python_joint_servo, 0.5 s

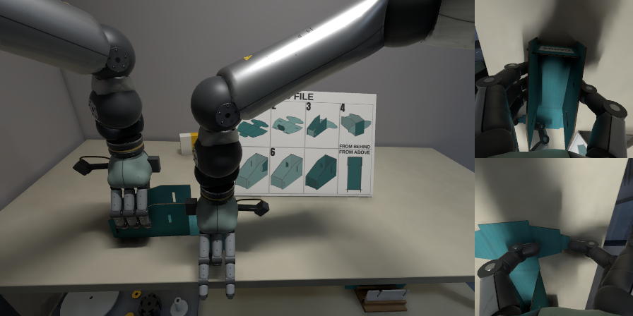R joints 94 -5 -118 91 -63 2 19, 445 71 6, 3 -1 -100, -97 22 -3, 37, tips 0 -28 129, 23 103 129, 0 27 132, -23 102 129. L joints 101 35 -120 96 -66 7 -41, 542 220 55, -1 0 -100, 98 -19 -1, 59, tips 0 38 144, 23 -38 147, 0 -38 147, -23 -39 147. Torso joints 720. Base. Camera 149 141 409, 81 -28 -52, -30 -95 6
right.servo_j([1.648, -0.087, -2.053, 1.587, -1.093, 0.036, 0.326])
right.gripper.move(0.037)
right.move_thumb(0.000, -0.028, 0.129)
right.move_index(0.023, 0.103, 0.129)
right.move_middle(0.000, 0.027, 0.132)
right.move_ring(-0.023, 0.102, 0.129)
left.servo_j([1.770, 0.614, -2.099, 1.683, -1.145, 0.119, -0.711])
left.gripper.move(0.059)
left.move_thumb(0.000, 0.038, 0.144)
left.move_index(0.023, -0.038, 0.147)
left.move_middle(0.000, -0.038, 0.147)
left.move_ring(-0.023, -0.039, 0.147)
torso.move(0.720)
base.move(0.000, 0.000, 0.000)

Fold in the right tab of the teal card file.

right.servo_j([1.650, -0.087, -2.051, 1.584, -1.095, 0.040, 0.323])
right.gripper.move(0.032)
right.move_thumb(0.000, -0.027, 0.129)
right.move_middle(0.000, 0.023, 0.130)
right.move_ring(-0.023, 0.102, 0.130)
left.servo_j([1.764, 0.615, -2.102, 1.684, -1.139, 0.113, -0.717])
left.gripper.move(0.044)
left.move_thumb(0.000, 0.020, 0.141)
left.move_index(0.023, -0.025, 0.146)
left.move_middle(0.000, -0.027, 0.145)
left.move_ring(-0.023, -0.032, 0.147)
